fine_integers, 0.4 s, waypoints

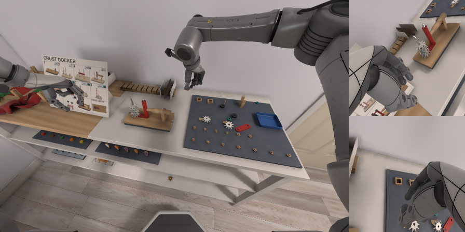R 664 -75 182, -7 11 -99, 76 -64 -12, 2, tips 17 37 122, 19 64 124, 7 47 80, -11 43 71. L 511 407 203, 0 0 -100, -78 62 0, 30, tips 15 -28 135, 26 -74 136, 7 -74 135, -11 -44 71. Base. Head 0 46. Camera 136 3 530, 70 0 -72, 0 -100 0
66416,-7484,18248,-27328,-12727,199,179,1749,3726,12205,1864,6358,12391,695,4692,8019,-1076,4302,7112,51074,40687,20339,13627,-28298,72,2987,1473,-2755,13468,2554,-7371,13585,665,-7354,13536,-1094,-4374,7104,0,0,0,25,7970

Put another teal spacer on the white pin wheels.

67917,-19409,17836,-28160,-9781,268,641,1679,3351,12205,1852,6764,12392,688,4693,7983,-1076,4299,7052,51085,40644,20356,13628,-28303,54,2979,1492,-2757,13470,2552,-7372,13584,663,-7355,13533,-1093,-4381,7103,8,17,3,35,7967
